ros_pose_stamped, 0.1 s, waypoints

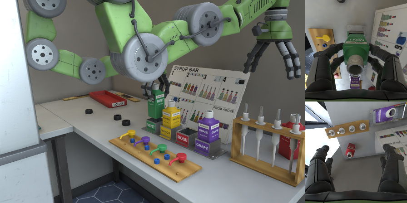R 568 -304 1101, 0 0 -100, 16 99 0, 126, tips 18 -74 147, 18 74 147, -18 74 147, -18 -74 147. L 487 142 961, 0 0 -100, 100 0 0, 50, tips 18 33 146, 18 -33 146, -18 -33 146, -18 33 146. Base. Camera -190 -641 1220, 62 74 -27, 76 -65 -3
right_pose: {position: {x: 0.5684, y: -0.3042, z: 1.1007}, orientation: {x: -0.078, y: -0.997, z: 0.000, w: 0.000}}
right_gripper: {position: 0.1261}
right_thumb: {thumb_x: 0.0184, thumb_y: -0.0738, thumb_z: 0.1467}
right_index: {index_x: 0.0184, index_y: 0.0736, index_z: 0.1467}
right_middle: {middle_x: -0.0184, middle_y: 0.0736, middle_z: 0.1467}
right_ring: {ring_x: -0.0184, ring_y: -0.0737, ring_z: 0.1467}
left_pose: {position: {x: 0.4873, y: 0.1420, z: 0.9610}, orientation: {x: -0.707, y: -0.707, z: 0.000, w: 0.000}}
left_gripper: {position: 0.0500}
left_thumb: {thumb_x: 0.0184, thumb_y: 0.0327, thumb_z: 0.1462}
left_index: {index_x: 0.0184, index_y: -0.0333, index_z: 0.1462}
left_middle: {middle_x: -0.0184, middle_y: -0.0330, middle_z: 0.1463}
left_ring: {ring_x: -0.0184, ring_y: 0.0329, ring_z: 0.1464}
base: {forward: 0.0000, left: 0.0000, turn_left: 0.000}

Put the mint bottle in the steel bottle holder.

right_pose: {position: {x: 0.5681, y: -0.3041, z: 1.1007}, orientation: {x: -0.078, y: -0.997, z: 0.001, w: 0.000}}
left_pose: {position: {x: 0.4873, y: 0.1420, z: 0.9410}, orientation: {x: -0.707, y: -0.707, z: -0.002, w: 0.000}}
left_gripper: {position: 0.0347}
left_thumb: {thumb_x: 0.0184, thumb_y: 0.0155, thumb_z: 0.1421}
left_index: {index_x: 0.0184, index_y: -0.0074, index_z: 0.1382}
left_middle: {middle_x: -0.0184, middle_y: -0.0060, middle_z: 0.1383}
left_ring: {ring_x: -0.0184, ring_y: 0.0067, ring_z: 0.1384}
base: {forward: 0.0003, left: -0.0003, turn_left: 0.000}
